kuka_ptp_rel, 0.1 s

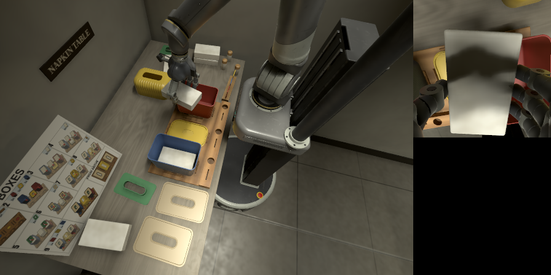R joints -65 13 -67 135 6 47 77, 416 17 210, 1 0 -100, -25 -97 0, 85, tips 0 -58 176, 30 51 178, 0 51 178, -30 51 178. Torso joints 779. Base. Camera 204 553 836, 7 -48 -88, -96 -26 7

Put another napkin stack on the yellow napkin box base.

PTP_REL {A1 -5.19, A2 -2.59, A3 -0.65, A4 1.56, A5 -3.20, A6 -1.57, A7 4.43}
GRIP(70.9)
